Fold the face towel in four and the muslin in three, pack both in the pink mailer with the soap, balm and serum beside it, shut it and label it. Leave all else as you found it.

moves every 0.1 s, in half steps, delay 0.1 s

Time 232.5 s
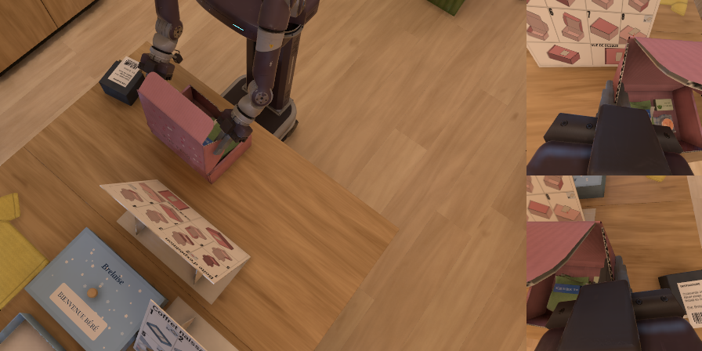C569 R416792429461566435413498550007e442690494 L471792384443566451435501576007e516700455

R514504510489522508500 L506502515491480509500e500510526
R514504510487522508500 L506504515492480511500
R514506510485522508500 L509506517492480511500
R514506512485520508500 L507506517490482512500
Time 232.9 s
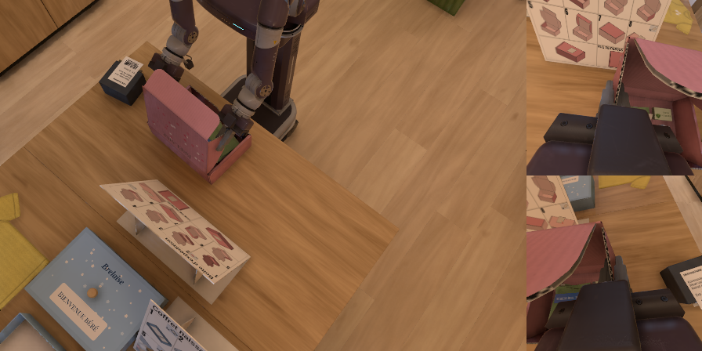C569 R419793431448558437423499563007e449693490 L472793387446557439425500566007e516703460

R514506512485520508500 L507504517490482512500
R512506512485518508500 L506504515492484511500
R510506511485514508500 L508504513492486511500
R507506509487510508500 L506504511493490509500
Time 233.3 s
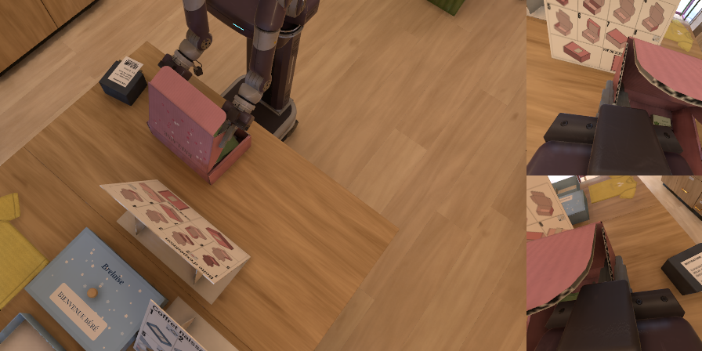C569 R421794433438550440431502572007e456699487 L473795390449549429418498558007e514704460

R505504509491508507500 L503502508495492507500
L503500504
hold
hold
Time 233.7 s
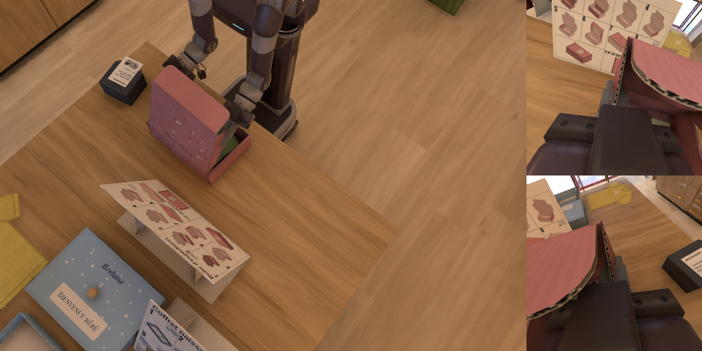C569 R423795434433544440435504576007e460703485 L474796391450543425416495554007e513706458

R501502506495502505500 L503500506498498502500
R504504510491502507500 L505504509495498505500
R508506513488502512500 L510508511491498507500
R511510517486502514500 L512510512487498510500
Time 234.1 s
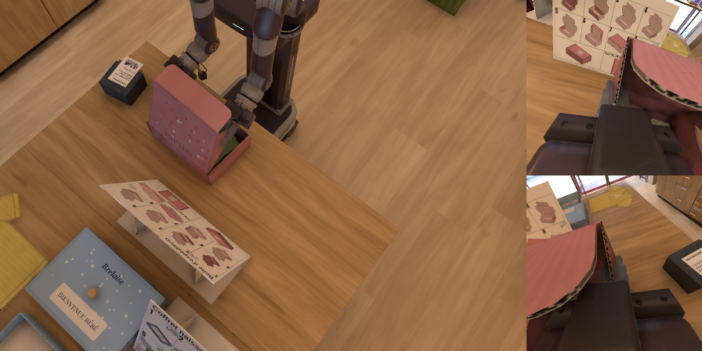C569 R423796434432540439435505576007e461705484 L475797392448539424416494554007e512708456

R513512518482502515500 L512514514484498513500
R511516519480500517500 L513514516482498515500
R511518519481500519500 L513516516482498515500
R511518519480502517500 L512518514482498515500
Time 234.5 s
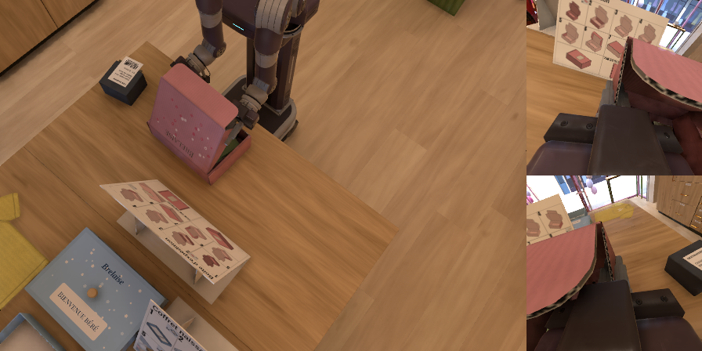C569 R426799437429525434434507575007e466715482 L477800395445523420417492555007e512717450

R511520517478502518500 L512520514482498515500
R509522517478502518500 L512520514482498515500
R508522515478502518500 L512522514484498515500
R508522515480502517500 L510524513484498515500
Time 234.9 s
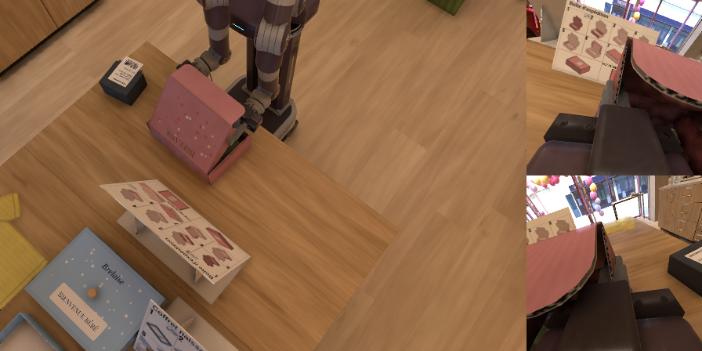C569 R429803440427506432433509574007e471729481 L480804398443504418418490556007e512731444

R506522515482502517500 L508522511486498512500
R504520514484502515500 L508518511488498512500
R504516512485502510500 L507514509489498510500
R502512510489502506500 L505510505493498505500
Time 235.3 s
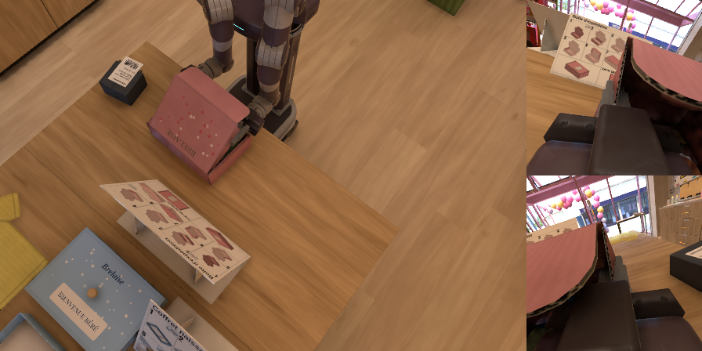C569 R430807442427491432432510572007e473744481 L481809399444490418419488557007e513746443

R501506506494502503500 L503504504498498502500e491514465
R499502504 L502500502
hold
hold
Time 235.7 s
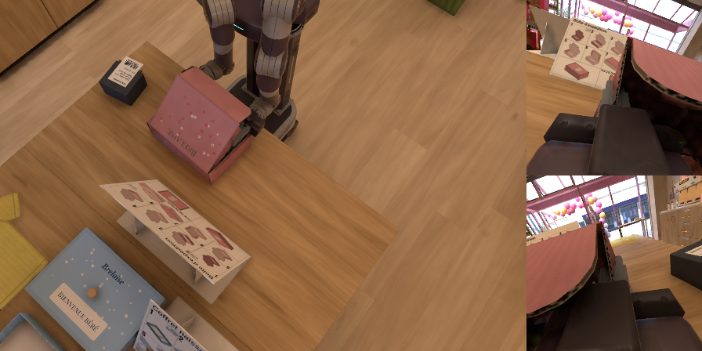C569 R431808443427486433431511572007e474748481 L482810400444485419419488558007e512751439

hold
R496502501 L498498498 B499500500
R493502497 L495498495 B497500500
R489502494 L493498491 B494500500
R486500490 L490498487 B492500500
R484500488 L488498486 B490500500
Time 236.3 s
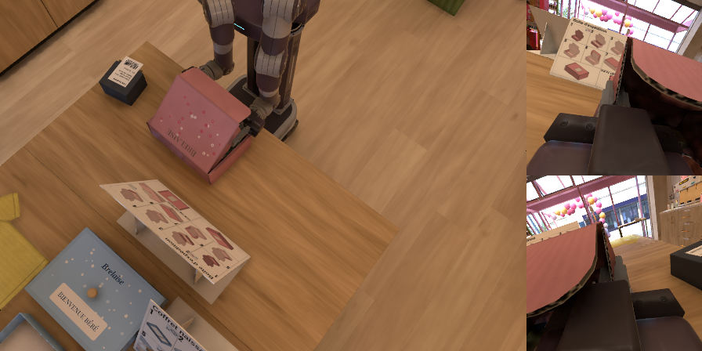C569 R431808443427486433432511572007e474748482 L482810400444485419419488558007e512751440

R482502487 L485498482 B489500501
R481502483 L483498480 B487500501
R479500481 L482498478 B486500500
R479500479 L482498478 B485500500
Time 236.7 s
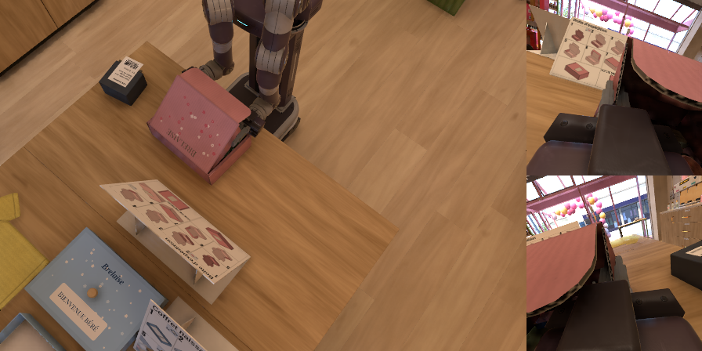C569 R431808443427486433431511572007e473749484 L482810400444485419419488558007e513751443

R477500479 L480498477 B484500500
R477502479 L480498477 B484500501
R477500481 L480498477 B484500501
R479500481 L480498477 B485500500
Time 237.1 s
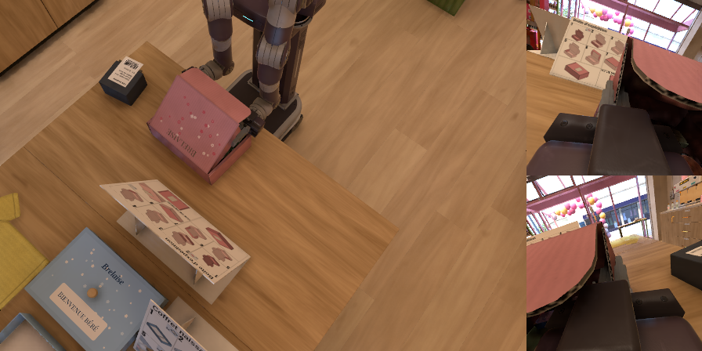C569 R431808442427486433431511572007e472749487 L482810400444485418419488558007e514751447

R479500483 L482496478 B486500500
R481500485 L483496480 B487500500
R484502486 L485498482 B488500500
R486502488 L490498485 B490499500
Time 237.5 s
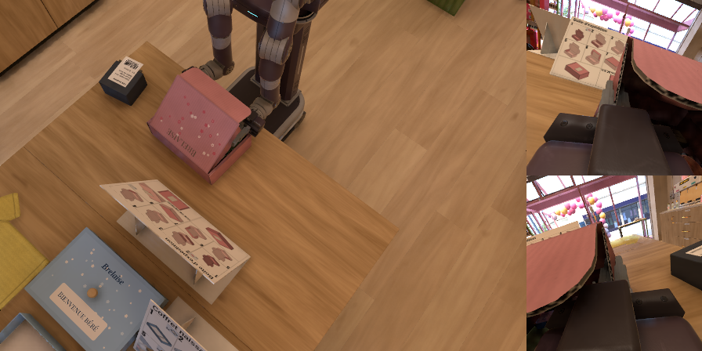C569 R431808443427486433431511572007e472749491 L482810400444485418419488558007e516750451

R489500492 L490498489 B492499501
R489500496 L493498493 B494500501
L495498495
R496500501
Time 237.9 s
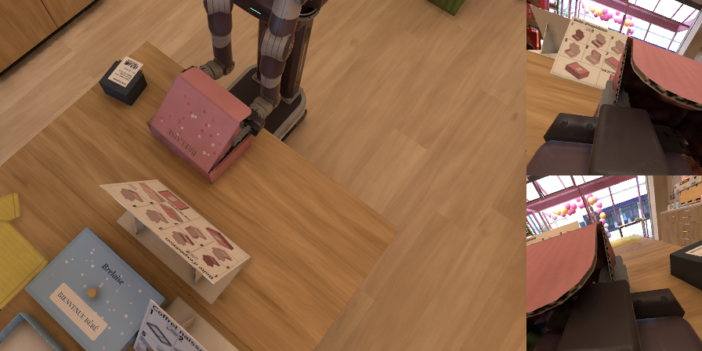C569 R431808443427486433431511572007e473749493 L482810400444485418419488557007e517751454

hold
hold
hold
R497498505500500500508 L500498502500500500500
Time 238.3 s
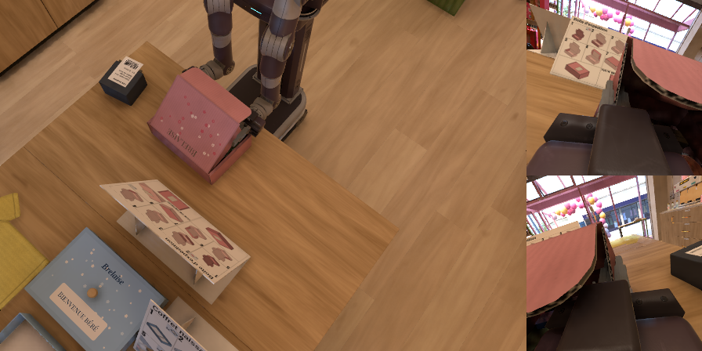C569 R431808443427486433431511572007e473749493 L482810400444485418419488558007e517751454

R495498507500500500523
R495498507 L498496502
R499498508
R511500517502500502500
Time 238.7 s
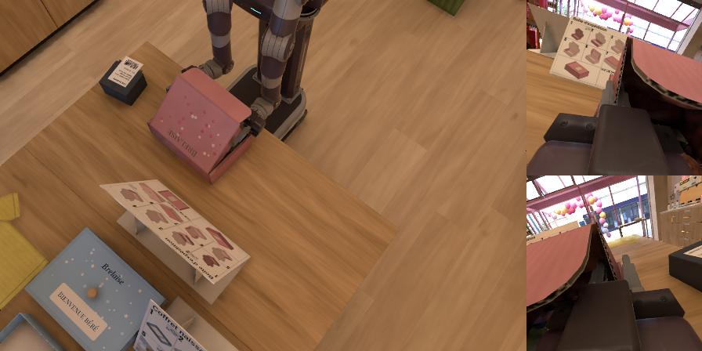C569 R430809444427486433431511572030e472749493 L482810400443486419420488558007e517750453

R523500529507500505505
R532500539511502508500
R538500549515500508504
R539500553514486502500
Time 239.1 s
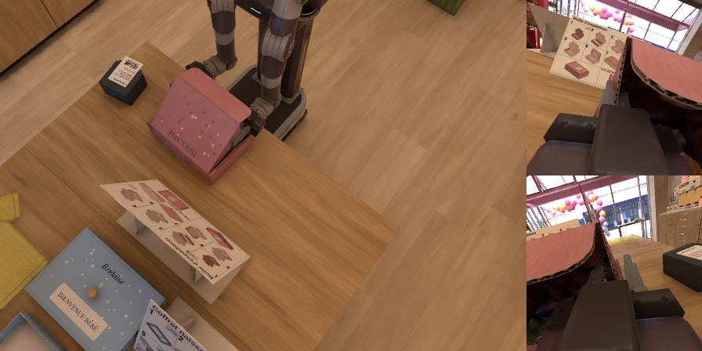C569 R433809448428487432431507572035e476748494 L482810400444486419419488558007e517750453

R533500554513474494500
R515496546513468490500
R494492537515468490500
R474490539517468491500
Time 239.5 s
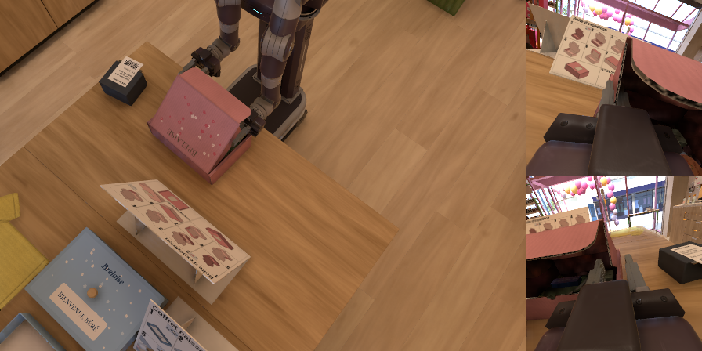C569 R441809459439497421421499561039e478743497 L482810400444486419419488558007e517750453

R460488543519470489496
R461482538519470489500
R470478531517468491493e365444543
R481474519517468493500
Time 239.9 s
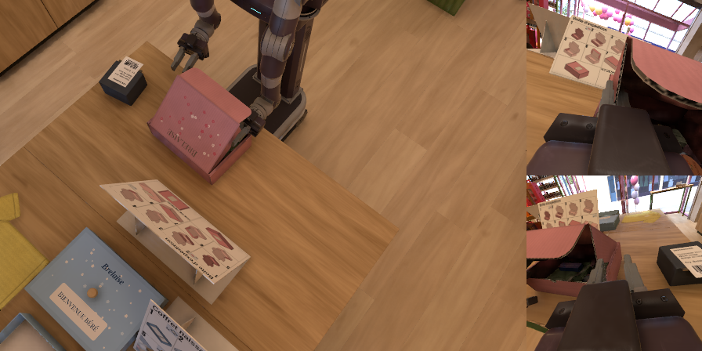C569 R434806467458513410409499542035e455734499 L482810400444486419419488558007e517750453

R487468508519468495495
R488464500522468497500
R487460496522468497495
R489458494520468497500
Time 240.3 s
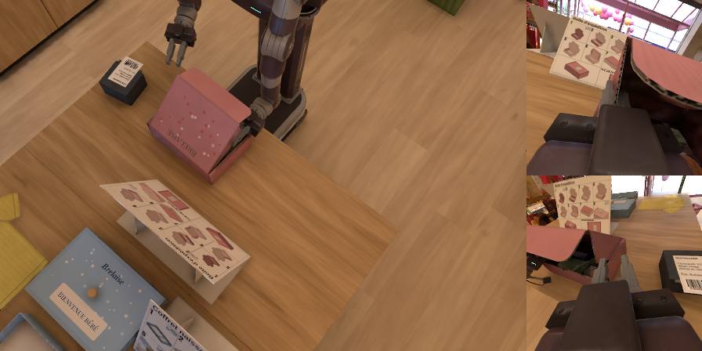C569 R431801469477525406403498524025e434718509 L482810400444486419419488558007e517750453

R489460494522466497495
R487464492522466497500
R488466490522468499495
R493470483522468501500
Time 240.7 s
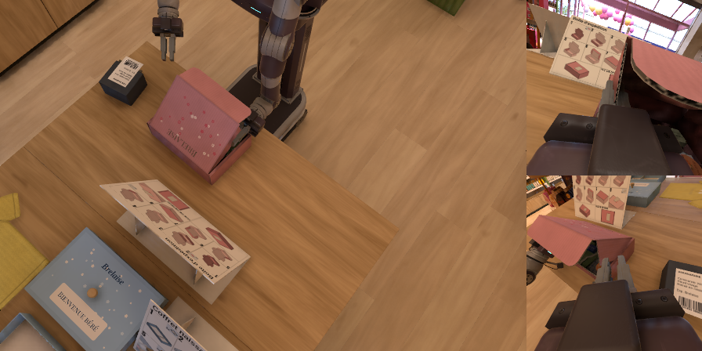C569 R429793467499540408400499500015e427700520 L482810400444486419419488558007e517750453

R502474471523470505500
R513474455523470507500
R524476444523470507490
R528480435521470507500
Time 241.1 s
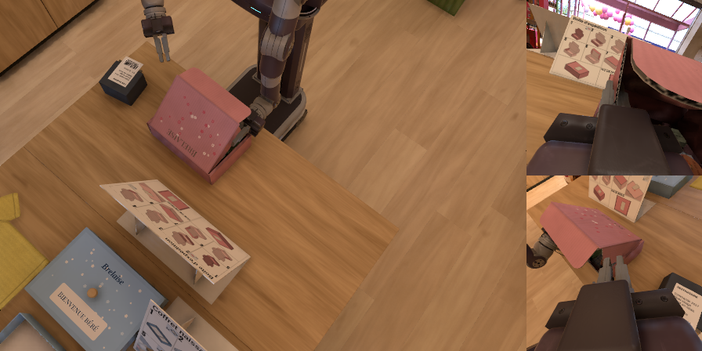C569 R429787460520556420403499475010e430688523 L482810400444486419419488558007e517750453

R530484433521472507500
R528494433517476507500
R528506435513480506500
R527520437509484505500
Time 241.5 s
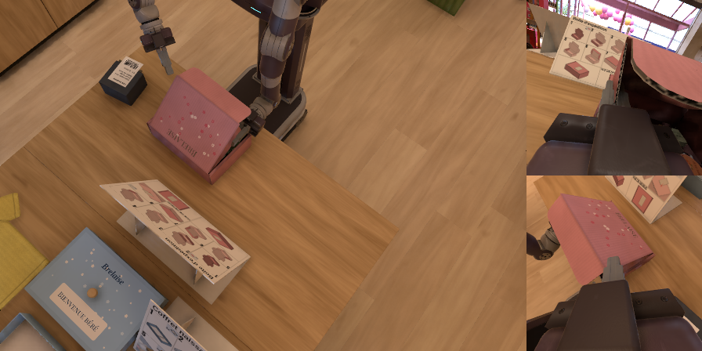C569 R435784446532569435410499456000e436686516 L482810400444486419419488558007e517750453

R526526443507486503500
R521526454505490503500
R515522469502494502500
R508512487
